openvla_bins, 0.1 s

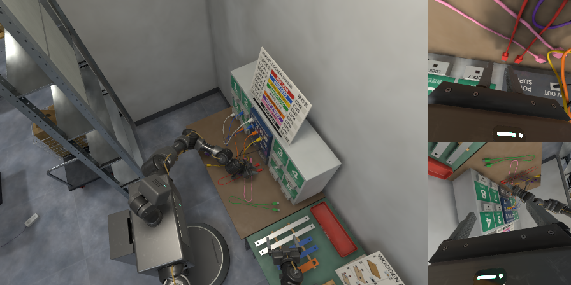R 311 450 1239, 2 -43 90, -99 8 6, 110. L 258 177 1696, 71 18 68, -28 -82 50, 28. Base. Camera 1643, -10 -49 -86

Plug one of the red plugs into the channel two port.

128 128 128 128 128 128 255 133 127 133 128 127 125 65 128 128 128
